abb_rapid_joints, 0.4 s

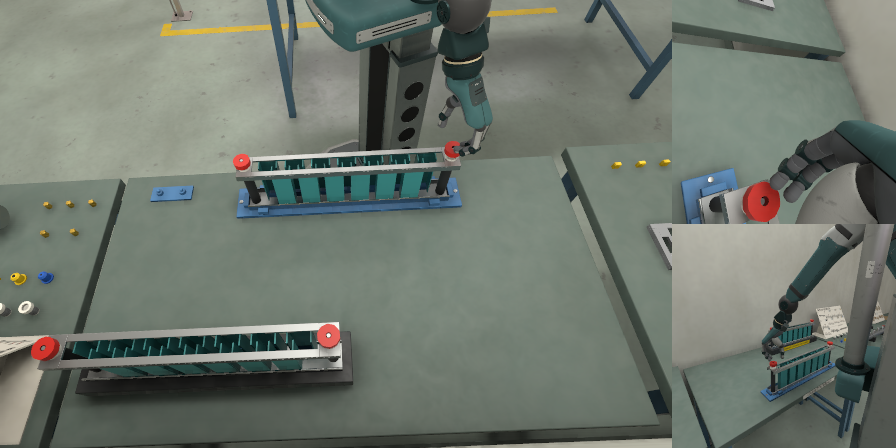R joints -93 27 115 17 -13, 31 483 197, 14 -26 -96, -22 93 -28, 43, tips 15 18 124, 24 75 125, 6 76 125. Torso joints 736. Base. Camera 420 900 773, -16 -48 -86, -93 38 -4
MoveAbsJ [-92.6,26.9,115.1,17.2,-12.5], vmax, fine, tool0;
g_MoveTo 42.7;
Set_thumb [15.1,17.9,124.2];
Set_index [24.0,75.3,125.4];
Set_middle [6.1,76.0,125.4];
Set_torso [736.0];
Set_base [0.0,0.0,0.0];

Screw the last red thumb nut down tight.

MoveAbsJ [-93.0,34.2,100.1,42.7,-25.5], vmax, fine, tool0;
g_MoveTo 42.8;
Set_thumb [15.3,17.7,124.3];
Set_middle [6.0,76.5,125.4];
